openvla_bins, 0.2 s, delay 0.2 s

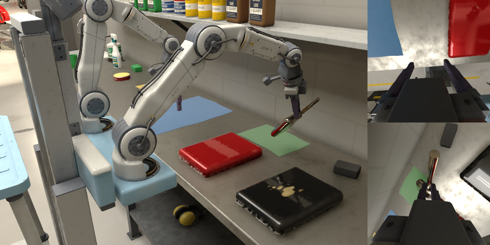R 401 -32 1188, 31 73 61, -39 69 -61, 11. L -42 -73 1368, 5 91 40, 52 32 -79, 80. Camera 1550, -5 -91 -40

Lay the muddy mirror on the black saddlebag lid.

118 142 97 128 102 116 0 128 128 128 128 128 128 255
